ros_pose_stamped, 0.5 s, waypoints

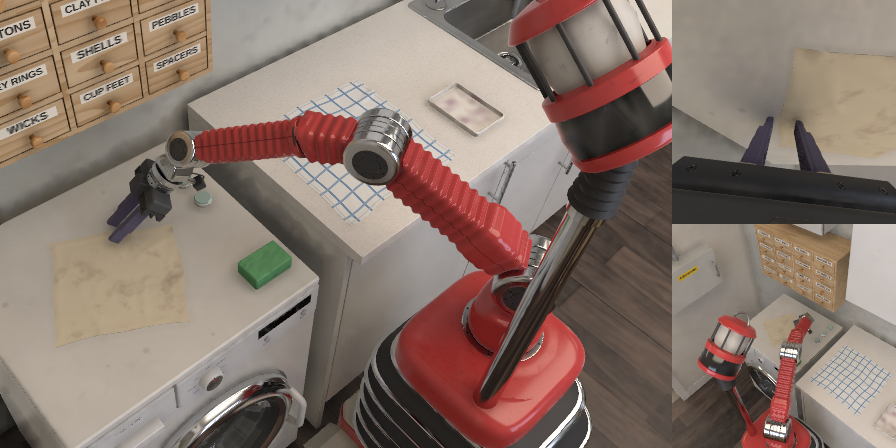R 729 489 868, 30 56 -77, -89 46 0, 36. Camera -255 931 2120, 42 -50 -76, -69 -72 10
pose: {position: {x: 0.7293, y: 0.4887, z: 0.8680}, orientation: {x: -0.487, y: 0.805, z: 0.175, w: 0.290}}
gripper: {position: 0.0364}

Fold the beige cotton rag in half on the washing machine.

pose: {position: {x: 0.7222, y: 0.4924, z: 0.8656}, orientation: {x: -0.489, y: 0.805, z: 0.174, w: 0.288}}
gripper: {position: 0.0097}
